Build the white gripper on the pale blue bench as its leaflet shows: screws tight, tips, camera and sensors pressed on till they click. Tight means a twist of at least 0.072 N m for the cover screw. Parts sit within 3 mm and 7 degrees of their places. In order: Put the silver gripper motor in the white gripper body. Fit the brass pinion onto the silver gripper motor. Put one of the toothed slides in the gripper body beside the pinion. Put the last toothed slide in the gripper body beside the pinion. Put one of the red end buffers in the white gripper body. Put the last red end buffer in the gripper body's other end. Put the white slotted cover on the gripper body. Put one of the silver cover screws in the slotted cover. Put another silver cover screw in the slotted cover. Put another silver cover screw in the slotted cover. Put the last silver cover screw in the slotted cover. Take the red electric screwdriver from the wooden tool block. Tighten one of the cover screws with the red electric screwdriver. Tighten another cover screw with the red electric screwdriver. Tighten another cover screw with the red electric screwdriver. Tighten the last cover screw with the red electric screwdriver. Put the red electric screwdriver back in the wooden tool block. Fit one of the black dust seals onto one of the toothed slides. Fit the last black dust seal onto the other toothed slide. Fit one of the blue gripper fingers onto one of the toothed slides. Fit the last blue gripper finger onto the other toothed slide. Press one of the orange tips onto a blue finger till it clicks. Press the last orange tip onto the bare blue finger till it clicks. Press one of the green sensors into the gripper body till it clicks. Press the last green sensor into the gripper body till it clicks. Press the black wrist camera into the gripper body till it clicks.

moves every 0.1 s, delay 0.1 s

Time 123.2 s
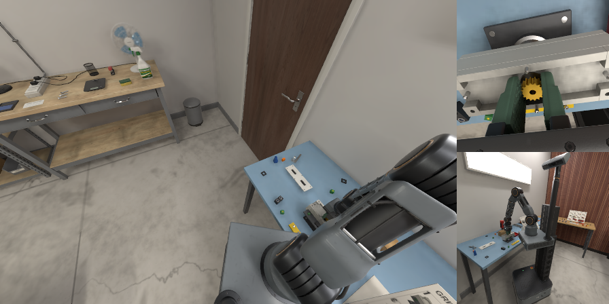C550 R615677300500600500544500410021e587550280

R500503500
R501505500
R501504500
hold
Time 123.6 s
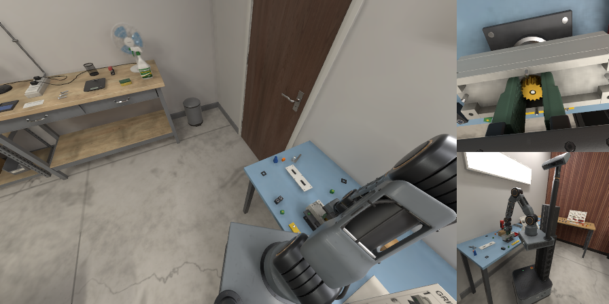C550 R615678300500600500544500410021e588550281

R500501500500500499500
hold
hold
R500501500500500500515
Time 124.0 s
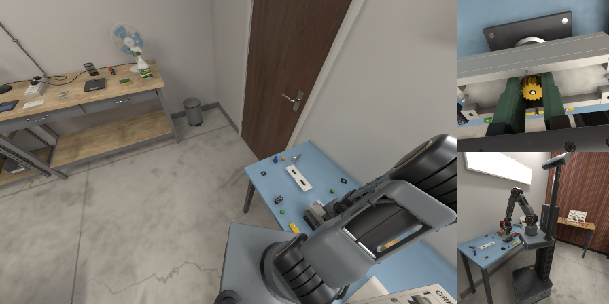C550 R615678300500600500544500410021e588550281

R500501500500500500509
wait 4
R500500500
hold
hold
R500487500
